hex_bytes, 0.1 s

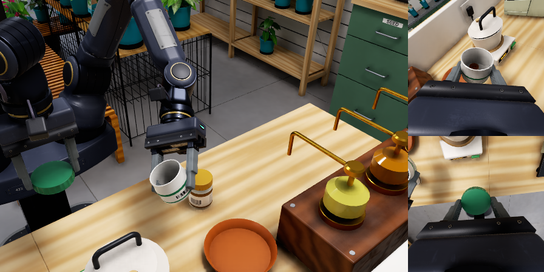R -259 434 484, 1 100 0, -83 1 -56, 68. L -57 489 511, -2 48 -88, -90 37 22, 60. Camera 624, 0 59 80, 100 0 0

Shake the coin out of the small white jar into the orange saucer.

80080080080080080078176170287E7ED7BC9588C4
